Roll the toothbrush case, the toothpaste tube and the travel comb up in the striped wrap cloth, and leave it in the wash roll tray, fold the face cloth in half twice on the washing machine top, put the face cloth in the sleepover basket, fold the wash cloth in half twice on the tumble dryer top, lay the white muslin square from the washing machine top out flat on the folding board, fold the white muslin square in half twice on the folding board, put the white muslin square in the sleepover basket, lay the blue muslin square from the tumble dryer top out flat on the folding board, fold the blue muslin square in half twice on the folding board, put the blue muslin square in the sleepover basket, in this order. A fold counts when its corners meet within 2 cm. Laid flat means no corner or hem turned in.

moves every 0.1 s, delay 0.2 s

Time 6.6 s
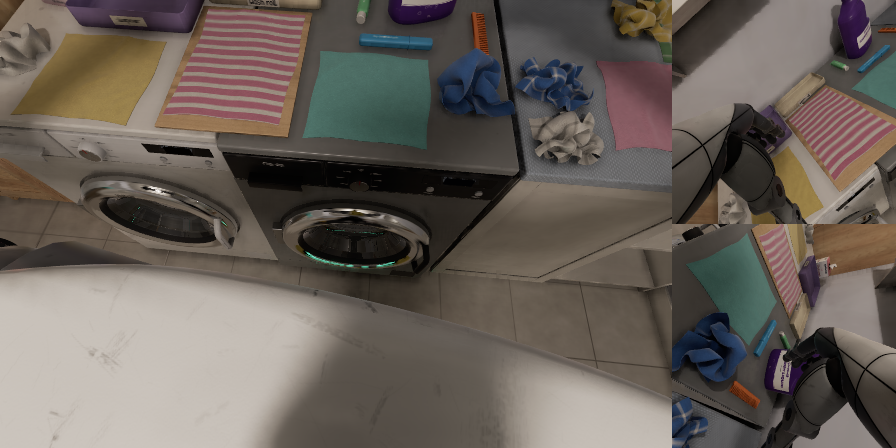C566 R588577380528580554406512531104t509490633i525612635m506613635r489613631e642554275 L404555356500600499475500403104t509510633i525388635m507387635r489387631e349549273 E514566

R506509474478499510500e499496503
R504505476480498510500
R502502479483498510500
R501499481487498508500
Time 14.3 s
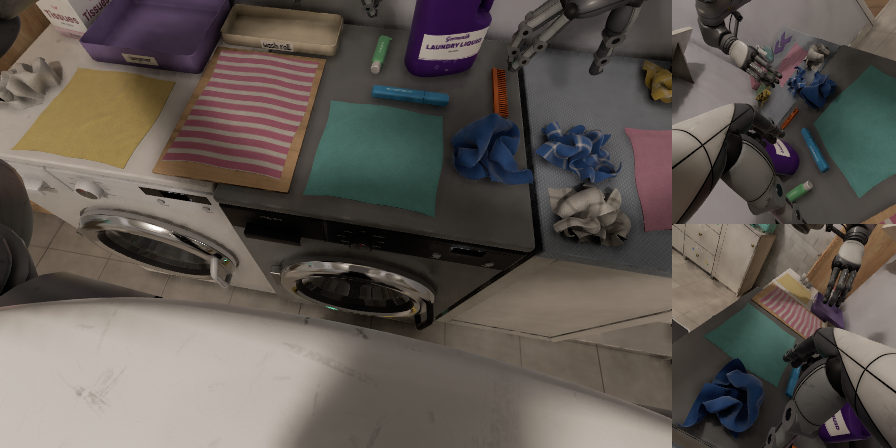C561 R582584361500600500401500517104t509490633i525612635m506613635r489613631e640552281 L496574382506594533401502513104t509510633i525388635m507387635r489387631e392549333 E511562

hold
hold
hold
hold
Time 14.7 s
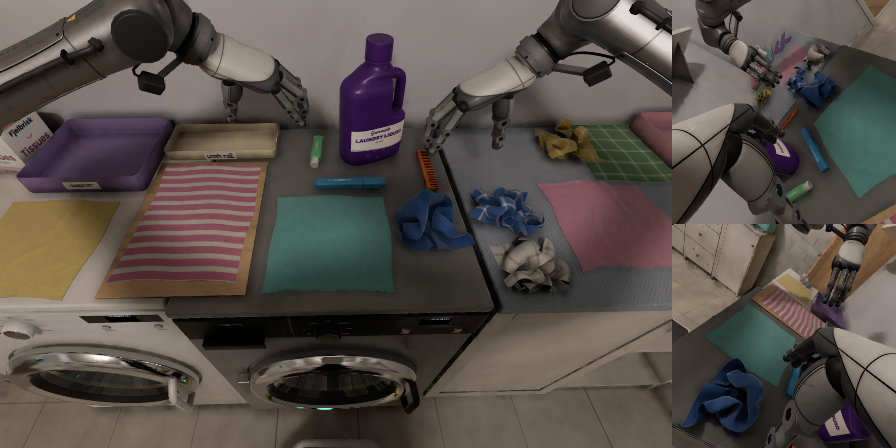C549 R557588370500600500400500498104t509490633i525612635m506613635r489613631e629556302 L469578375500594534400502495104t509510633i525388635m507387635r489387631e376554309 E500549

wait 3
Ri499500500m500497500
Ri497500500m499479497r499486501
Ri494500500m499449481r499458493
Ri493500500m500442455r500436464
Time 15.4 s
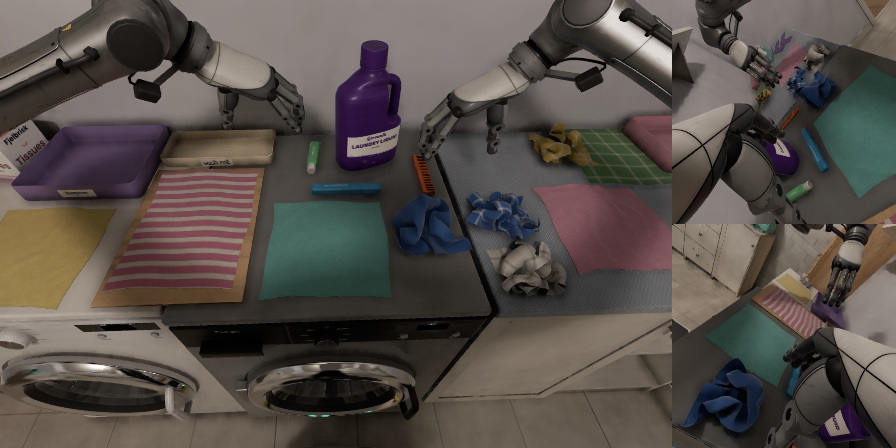C549 R556588370500600500400500498104t509490633i524612635m506610635r489613631e628556303 L468578375500594534400502494104t509510633i525388635m507387635r489387631e375554308 E500549

Rm501461452r501450446
Rm501487467r502476455
Rm501498488
Rm500500496r501499493
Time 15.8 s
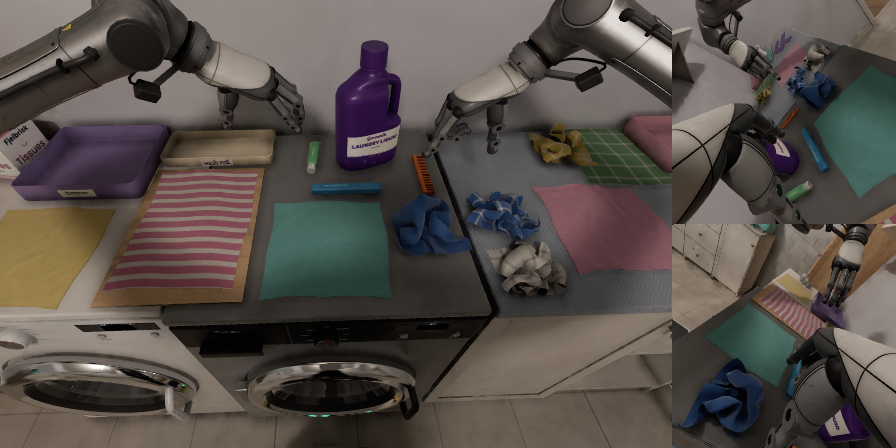C549 R556588370500600500400500498074t509490633i517611635m506548587r488545587e628556303 L468578375500594534400502494104t509510633i525388635m507387635r489387631e375554308 E500549

Rt500503501i499499500r500501495 L500500499t500499500i500501500m500501500r500501500
R500503505r500501496 L503504506500501499500t501496501i500504501m500504500r500504500
R500508514t500509502i500494502m500500499r500500497 L507511515499502499500t500493502m500503500r500507500
R499512520t500501500i500501500m500499500r500500499 L509515521498503498500t500499500i500501500m500501500r500503500
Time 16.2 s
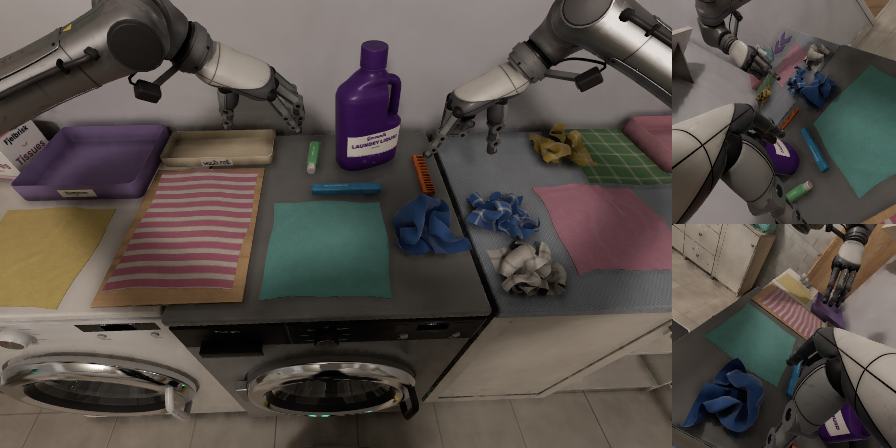C549 R556588370500600500400500498071t509491633i516608635m506547580r489543573e628556303 L468578375500594534400502494104t509509633i525389635m507388635r489387631e375554308 E500549

R499512521t500503499i500499499 L510516522498503498500t500497500i500503500m500502500r500501500
R499511520t501504499i500496499 L509515521499503498500i500504500m500505500r500503500
R499510519501501500500t501508499i500493499 L509514520500503498500t501496500i500505500m500506500r500506500
R499510518t501509500i500495499 L509515520500503498500t501494500i500506500m500507500
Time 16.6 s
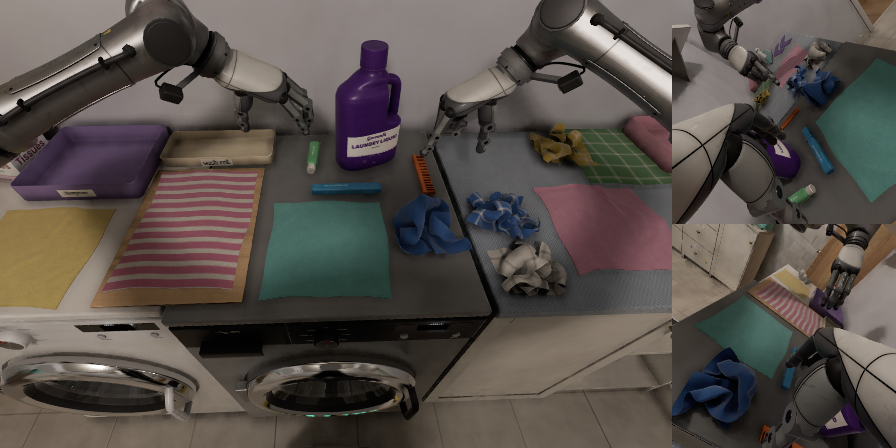C549 R556593379499600500400499498063t510496634i516604637m506547580r489543571e623559307 L472585384504595531400505498096t510504634i525393636m506391635r489392631e381558312 E500549

R500511519t501505500i500495499 L510516521499503498500t501492500m500505500r500505500
R500512520t501506498i500492496 L510516522499503498500t502491500i500506500m500507500r500505500
R499512520t501506497i500490493 L510515522499503498500t501492500r500505500
R499511519t502508494i500492493 L509515520499502498500t500497500i500506500m500507500r500505500
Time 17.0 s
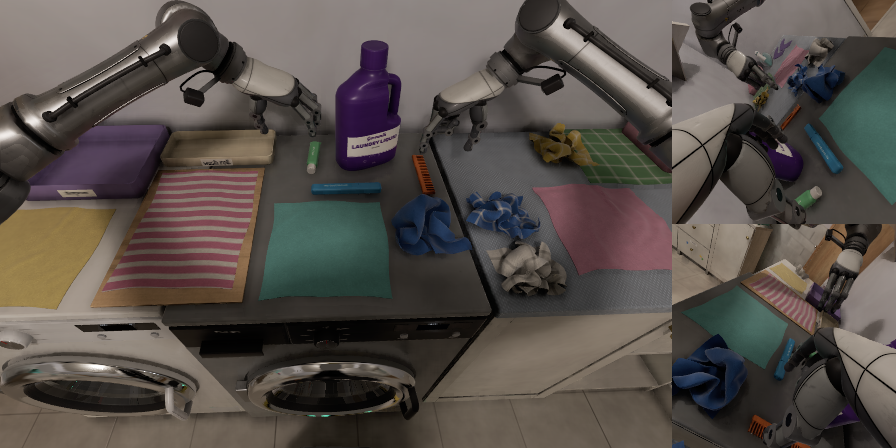C549 R556598388499600500400499498050t511505634i516596635m506547580r489543571e617561312 L476592394508595529400508503081t511496634i525400636m506399635r489399631e389562317 E500549

R499511518501501499500i500496495 L509516519500502498500t500497500m500505500r500505500
R500515516t501504495i500496495 L507518518500501499500t500498500i500504500m500505500r500505500
R500520513t501503495i500496496 L505520517i500504500m500505500r500505500
R500524511t501503496 L504522517t500497500i500504500m500505500r500505500
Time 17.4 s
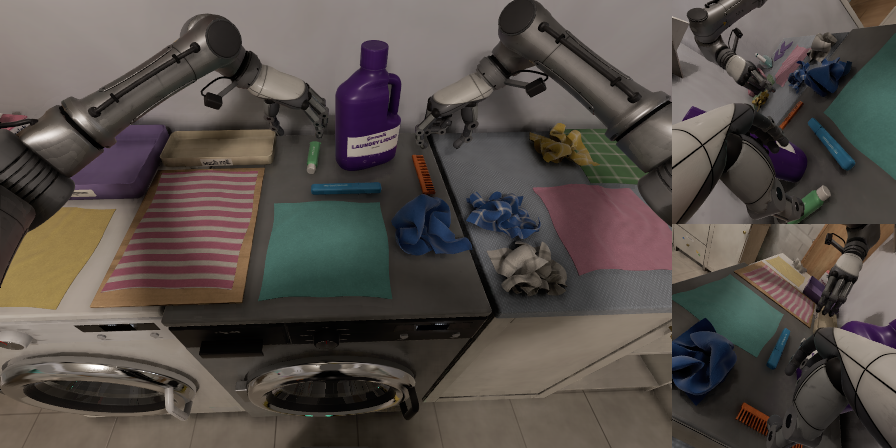C549 R556604396500600500400500499035t513515628i516585627m506547580r489543571e609562317 L481599403512596527401511507068t512491634i525406636m506407635r489406631e399565322 E500549

R500525510t501503497 L504522516i500504500m500504500r500504500
R499525510 L504521516t501497500i500504500r500503500
R499525511t500501502i501497499 L504521516t500497500i500502500r500503500
R500525512t500504502i501492498m500500498r500500498 L504522516t501489499i500506499m500504499r500502500
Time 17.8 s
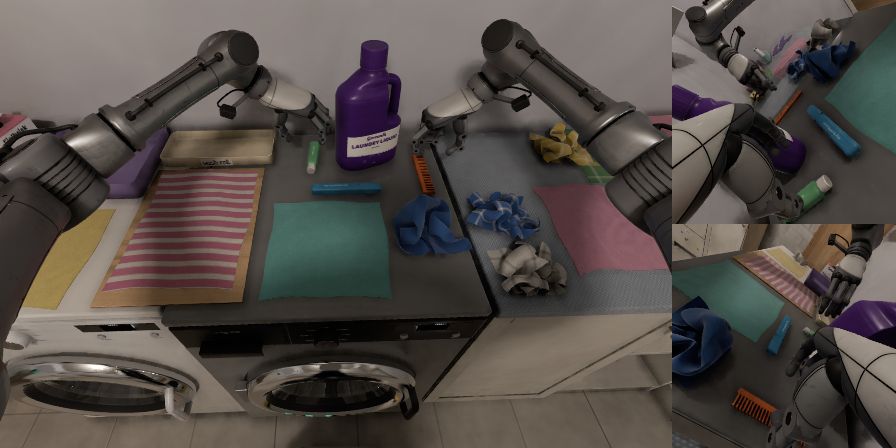C549 R556614401500600500400500499030t514518623i516582624m506547580r489543571e603566320 L482609410512596526401511507060t512488634i525411636m506413635r489412631e407569325 E500549

R500525511t500501499i500499500m500501500r500500501 L504522515t500499500i500502500m500501500
R499517507t500501499i500500501r500500501 L503515510t500501500
Rt500500498i499504501m500500501r500500501 Lt499503500
R499499498
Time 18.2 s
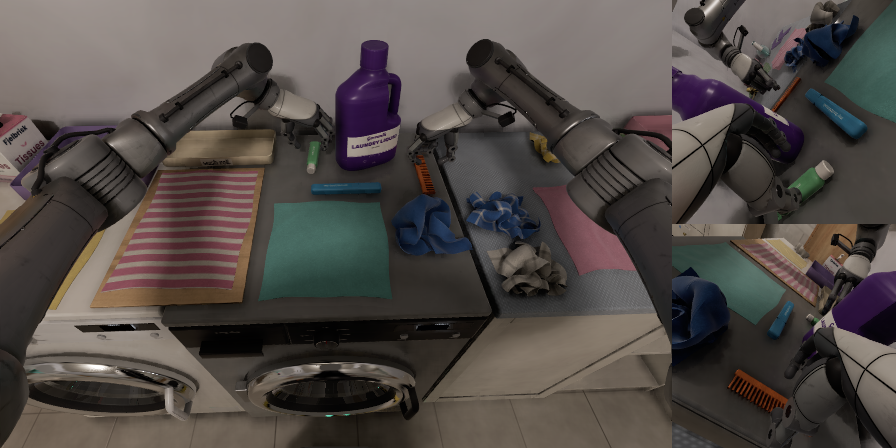C549 R556626407499600500400499499026t515521623i517578623m506547580r489543571e593569324 L484618417512596526401511507051t513482634i525415635m506415635r489414631e418571328 E500549

hold
L499499498
hold
L500500499
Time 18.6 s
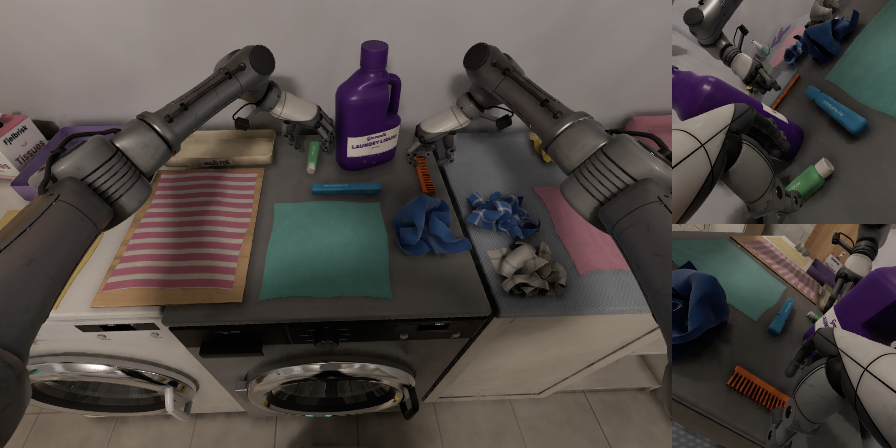C549 R556626407500600500400500499027t515521622i517581623m506547580r489543571e591569325 L485619418512596527401511506053t513484634i525415636m506414635r489414631e420571328 E500549

R498498497 L500499499
L499498499
hold
hold
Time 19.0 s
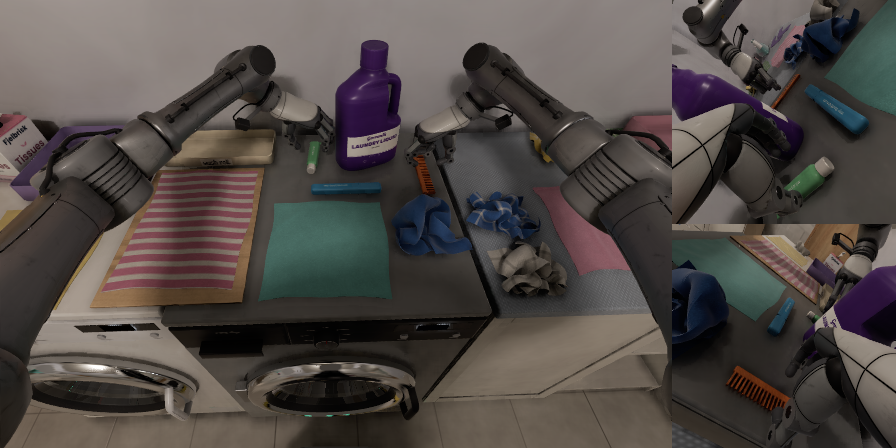C549 R556626407500600500400500499027t515521622i517581623m506547580r489543571e591569324 L485619418512596527401511506053t513484634i525415636m506414635r489414631e420571328 E500549

R499504498500499500500
R500510498
R500513499500499500500
R500511499500499500500 L500499498
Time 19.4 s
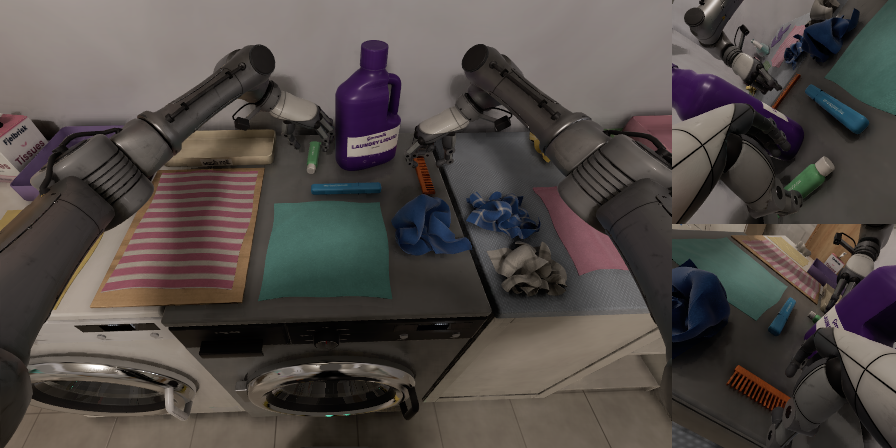C549 R556628407500600500400500498027t515521622i517581623m506547580r489543571e591569325 L484619418512596527401511506053t513484634i525415636m506414635r489414631e420571328 E500549

R499506498500499500500
hold
hold
hold
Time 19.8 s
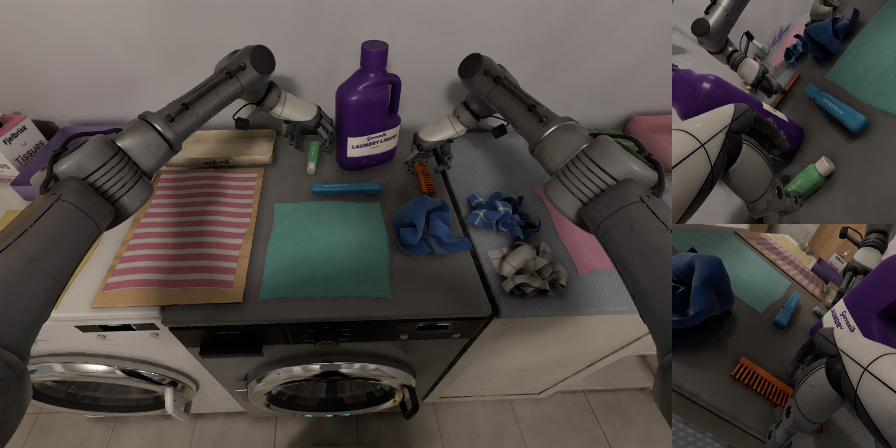C549 R556632408500600500400500497027t515521622i517581623m506547580r489543571e587570326 L485619418512596527401511506053t513484634i525415636m506414635r489414631e421571328 E500549

hold
hold
R499498497
R499497496
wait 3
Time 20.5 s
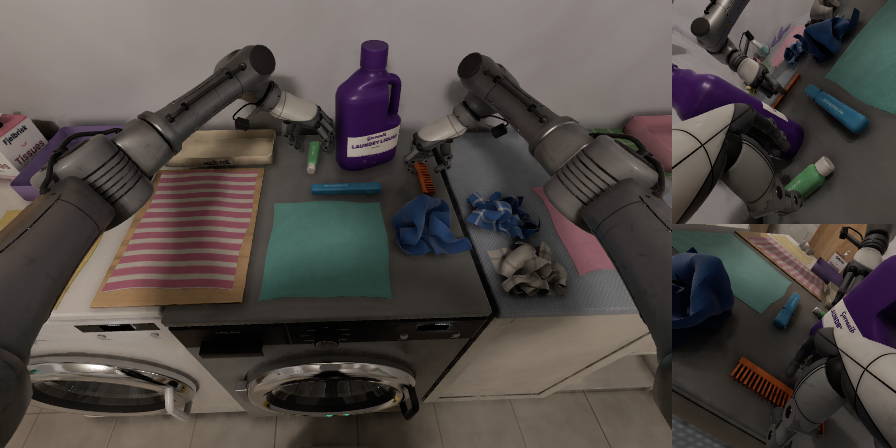C549 R556632408500600500400500497027t515521622i517581623m506547580r489543571e587570326 L485619418512596527401511506053t513484634i525415636m506414635r489414631e421571328 E500549

R499500497
R499501497
R500501497
R500501497
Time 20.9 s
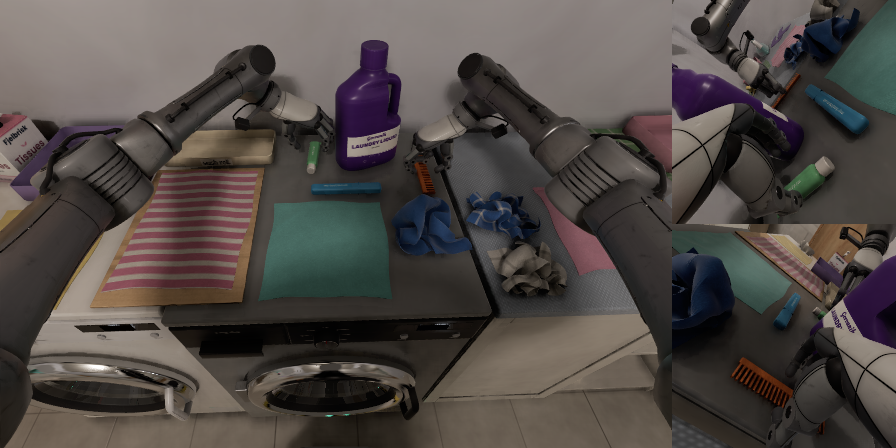C549 R556632408500600500400500497027t515521622i517581623m506547580r489543571e587570326 L484619418512596527401511506053t513484634i525415636m506414635r489414631e420571328 E500549

R500502497
R499502497
R499502497
R499501497
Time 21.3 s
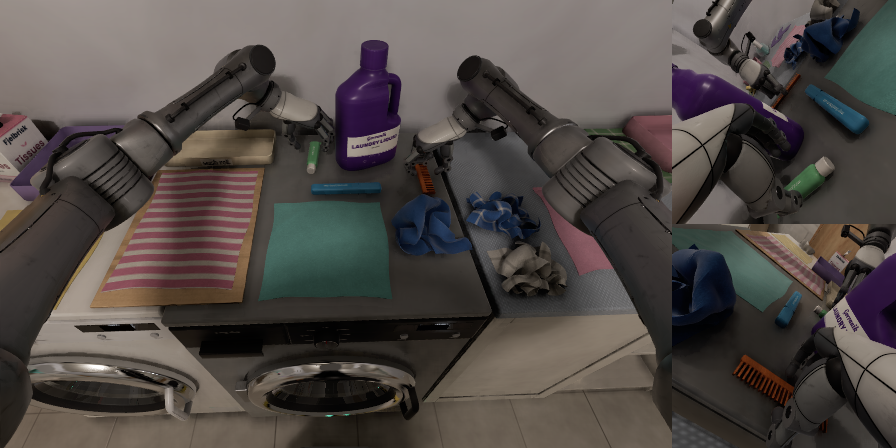C549 R556634408500600500400500497027t515521622i517581623m506547580r489543571e587571326 L485619418512596527401511506053t513484634i525415636m506414635r489414631e420571328 E500549

R500501496
R500501496
R500502497
R500502497
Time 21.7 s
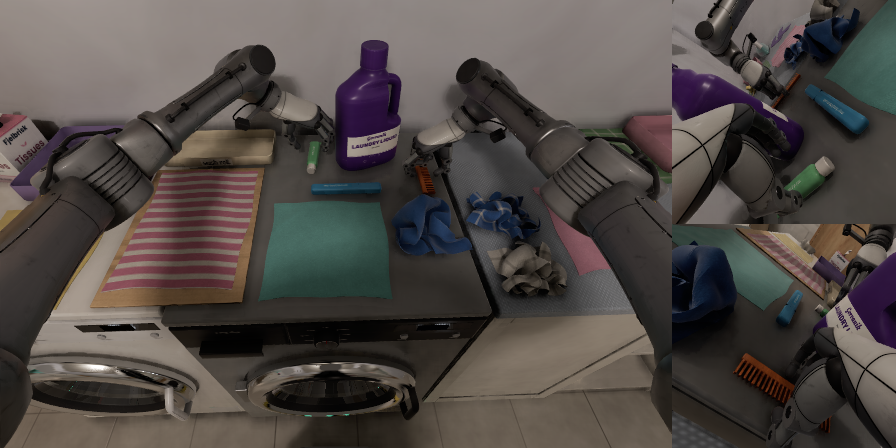C549 R556635407500600500400500497027t515521622i517581623m506547580r489543571e586571326 L485619418512596527401511506053t513484634i525415636m506414635r489414631e421571328 E500549

R499498497
hold
hold
hold
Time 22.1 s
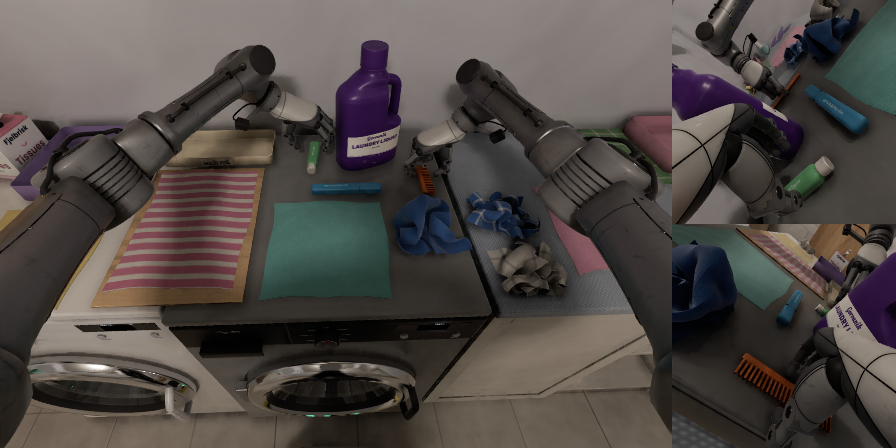C549 R556635408500600500400500497027t515521622i517581623m506547580r489543571e586571326 L485619418512596527401511506053t513484634i525415636m506414635r489414631e421571328 E500549

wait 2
R500499497t500502500i500498500
Rt501505500i501495500
hold
Rt501504500i501495500
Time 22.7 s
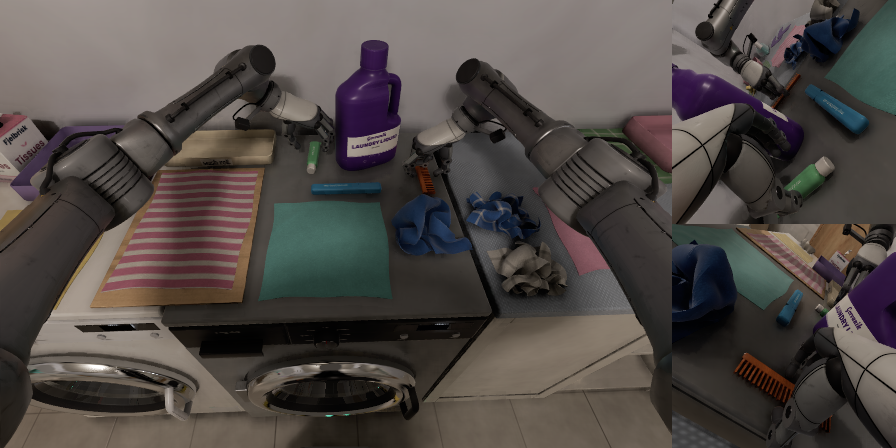C549 R556635408500600500400500497026t515522622i517580623m506547580r489543571e586571326 L485619418512596527401511506053t513484634i525415636m506414635r489414631e421571328 E500549

Rt500504500i500496500
Rt500504500i500496500
Rt500504500i500496500
Rt501504500i501496500
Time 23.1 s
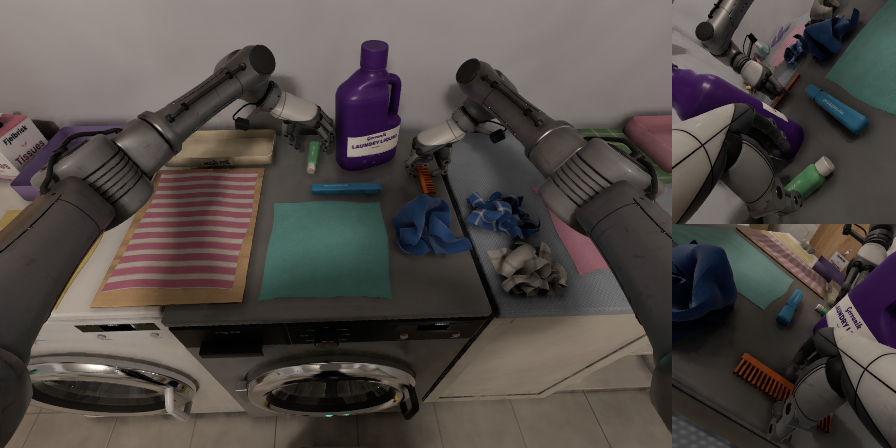C549 R556635408500600500400500497017t516527622i517574623m506547580r489543571e586571326 L484619418512596527401511506053t513484634i525415636m506414635r489414631e421571328 E500549

Rt500501500i500498500
Rt500502499i500498499r500500499
Rt500504499i500495498m500500497r500500497
Rt500505499i501495498r500500497
R499500497t500505499i501495499m500500496r500500497
Rt500505499m500500497r500500497
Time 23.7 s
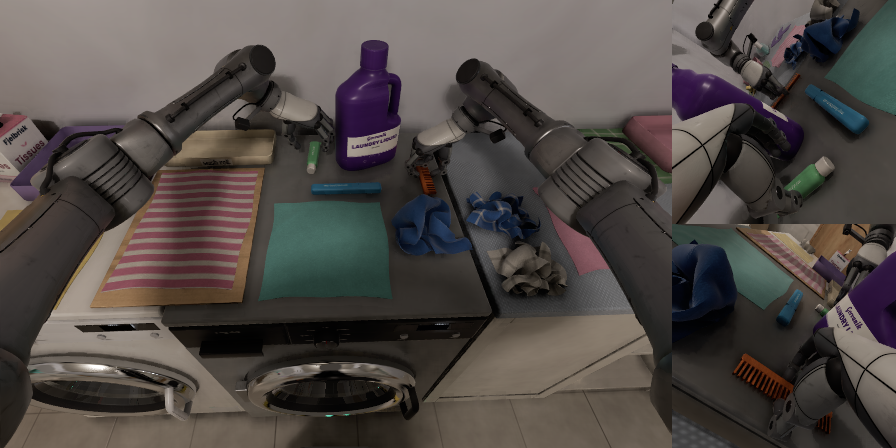C549 R556635408500600500400500497013t516530622i518572623m506547579r489543570e586571326 L485619418512596527401511506053t513484634i525415636m506414635r489414631e421571328 E500549

Rt500505499m500500497r500500497
Rt500505499m500500497r500500497
Rt500505499m500500497r500501497
Rt500505499m500500497r500501497
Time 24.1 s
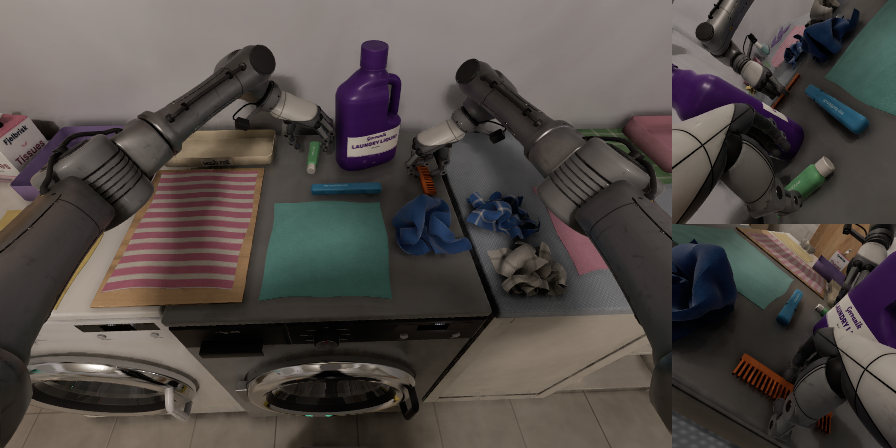C549 R556635408500600500400500497013t516530622i518571623m507547575r489544566e585571326 L484619418512596527401511506053t513484634i525415636m506414635r489414631e421571328 E500549

R500499496
Rt500505499m500501498r500501498
hold
hold
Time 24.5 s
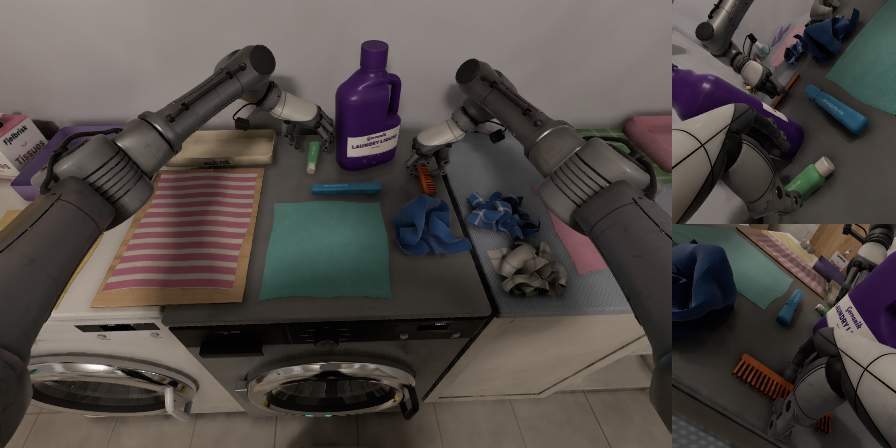C549 R556635408500600500400500497013t516530622i518571623m507547571r489544563e585571326 L485619418512596527401511506053t513484634i525415636m506414635r489414631e421571328 E500549

R499495497
R499492497
R499489497t500506499i500495498m500501499r500501500
R499489497
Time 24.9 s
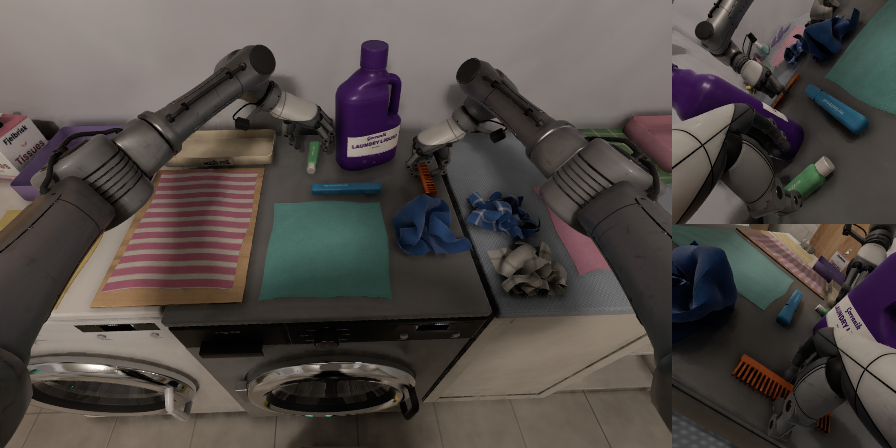C549 R556634408500600500400500497013t516530622i518571623m507548570r489545561e586571326 L485619418512596527401511506053t513484634i525415636m506414635r489414631e421571328 E500549

R499489497
R499489497
R499489497
R500489497
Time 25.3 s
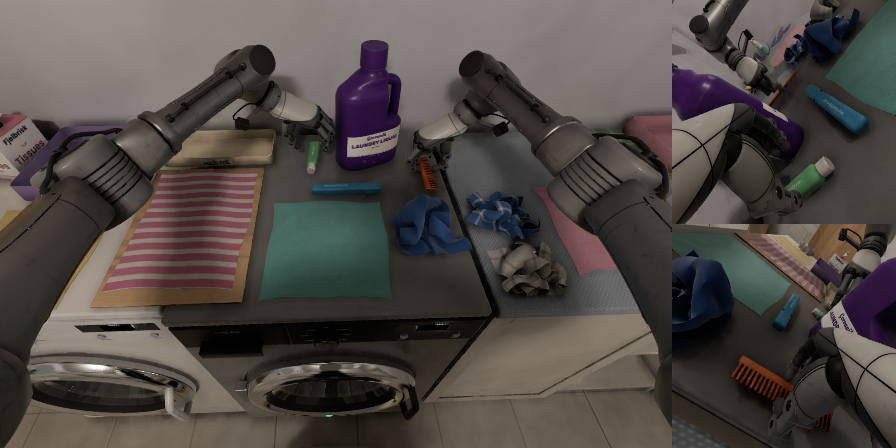C549 R556630408500600500400500497013t516531622i518571623m507549569r489546561e588570325 L484619418512596527401511506053t513484634i525415636m506414635r489414631e420571328 E500549

Ri501495499m500500499r500500499
hold
hold
hold
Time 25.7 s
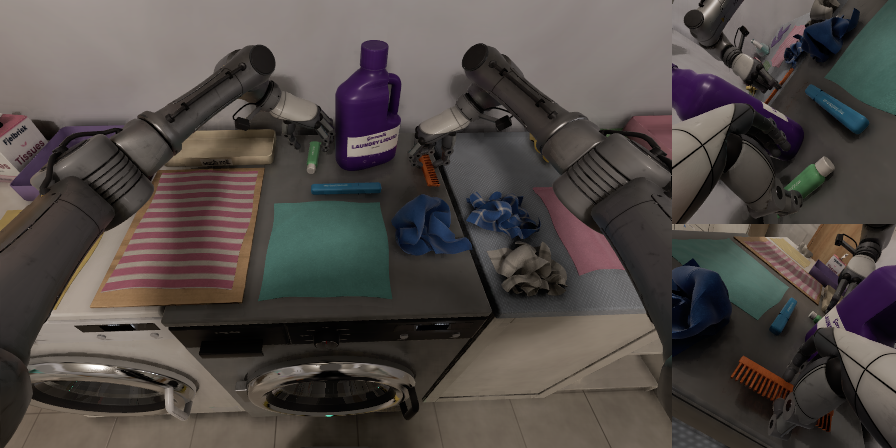C549 R556627407500600500400500497013t516530622i518570623m507549568r489546561e589569325 L484619418512596527401511506053t513484634i525415636m506414635r489414631e420571328 E500549

L500506501
R499498497 L501513504
L501516506
L501514506
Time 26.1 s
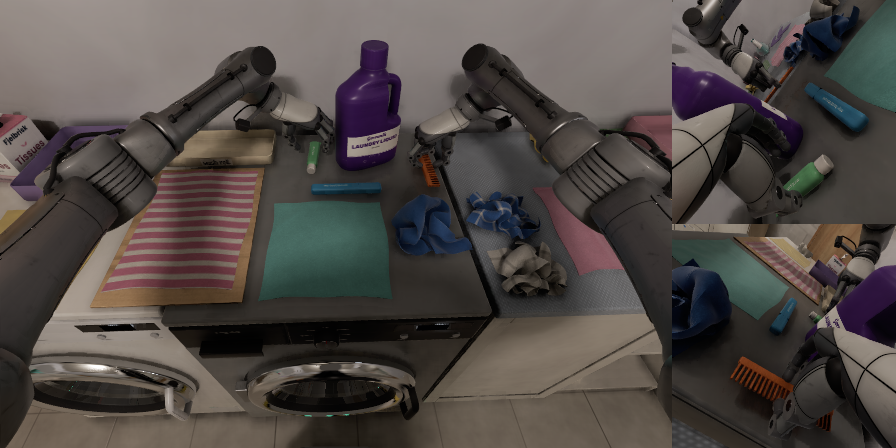C549 R556627407500600500400500497013t516530622i518570623m507549568r489546560e589569325 L485621419512596526401511506053t513484634i525415636m506414635r489414631e422571328 E500549

L500508502
L500501499
hold
L500498497
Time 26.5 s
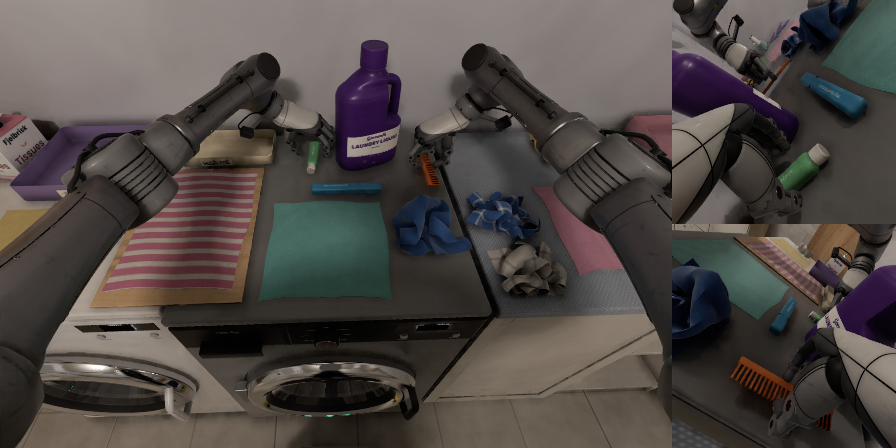C549 R556627407500600500400500497013t516530622i518570623m507549568r489546560e589569325 L485627422512596526401511506053t513484634i525415636m506415635r489414631e429572329 E500549

hold
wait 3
L500499497
L500501497m500499500
L500503497
